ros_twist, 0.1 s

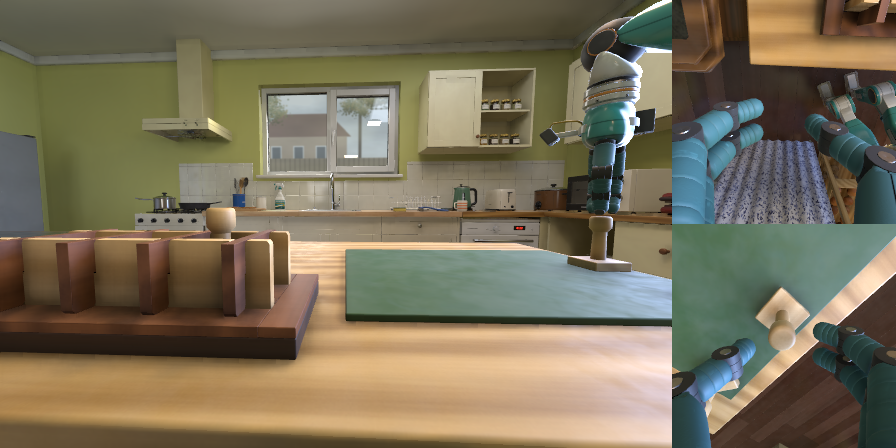R 418 -567 110, 0 0 -100, 37 -93 0, 47, tips 0 -32 145, 12 31 147, -12 32 146. L 428 289 190, 0 0 -100, -41 -91 0, 34, tips 0 26 145, 12 -25 147, -12 -25 147. Base. Head -21 4. Camera 181 -32 109, 93 -35 -8, -35 -94 0

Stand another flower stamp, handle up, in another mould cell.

right_twist: {linear: {x: -0.010, y: 0.000, z: -0.039}, angular: {x: 0.00, y: 0.00, z: 0.00}}
right_gripper: {position: 0.047}
right_thumb: {thumb_x: 0.000, thumb_y: 0.000, thumb_z: 0.000}
right_index: {index_x: 0.000, index_y: 0.000, index_z: 0.000}
right_middle: {middle_x: 0.000, middle_y: 0.000, middle_z: 0.000}
left_twist: {linear: {x: 0.000, y: 0.000, z: 0.000}, angular: {x: 0.00, y: 0.00, z: 0.00}}
left_gripper: {position: 0.034}
left_thumb: {thumb_x: 0.000, thumb_y: 0.000, thumb_z: 0.000}
left_index: {index_x: 0.000, index_y: 0.000, index_z: 0.000}
left_middle: {middle_x: 0.000, middle_y: 0.000, middle_z: 0.000}
cmd_vel: {linear: {x: 0.000, y: 0.000}, angular: {z: 0.00}}
head: {pan: 0.00, tilt: 0.00}
